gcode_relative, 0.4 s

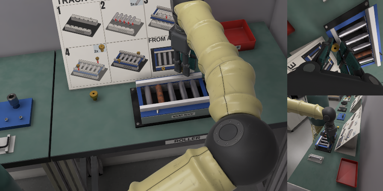R 781 27 937, 1 1 -100, -97 -25 -1, 22. Camera 219 -543 1700, 38 55 -74, 77 -63 -7

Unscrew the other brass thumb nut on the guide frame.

G91 G1 X0.0 Y0.4 Z0.2 A-0.3 B-0.1 C34.1 S0.4
